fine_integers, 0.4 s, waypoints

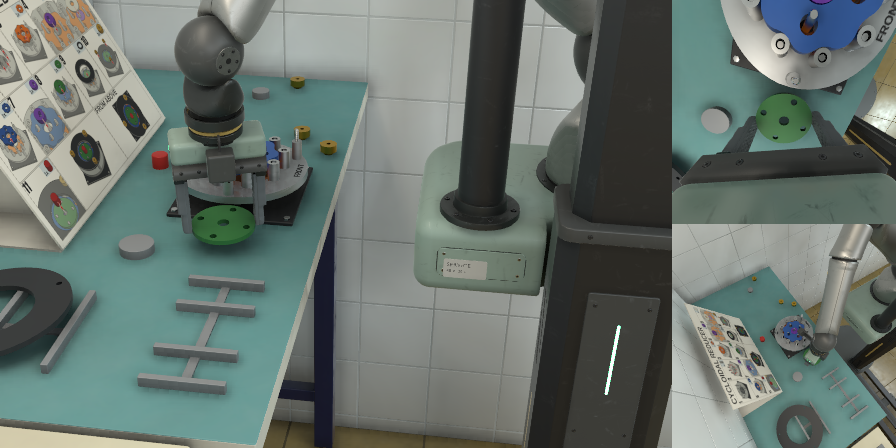R -16 463 37, 9 0 -100, 35 -94 3, 78. Camera -1028 182 614, 86 12 -49, 14 -99 1
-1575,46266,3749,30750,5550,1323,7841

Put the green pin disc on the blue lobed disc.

-1842,46253,10348,30758,5556,1339,6841
